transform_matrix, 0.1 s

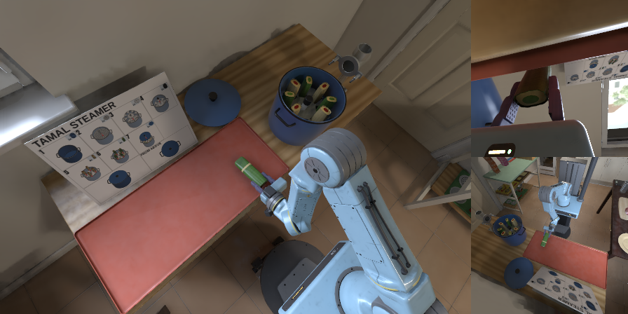R 527 -3 869, 93 0 -36, 0 100 0, 42. Base. Camera 457 237 1655, 23 -30 -93, -65 -76 8
matrix: -0.363 -0.002 0.932 0.527 0.002 1.000 0.003 -0.003 -0.932 0.003 -0.363 0.869; gripper: 0.042
base: 0.000 0.000 0.000

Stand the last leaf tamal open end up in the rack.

matrix: -0.492 -0.001 0.870 0.535 0.001 1.000 0.002 -0.003 -0.870 0.002 -0.492 0.885; gripper: 0.033
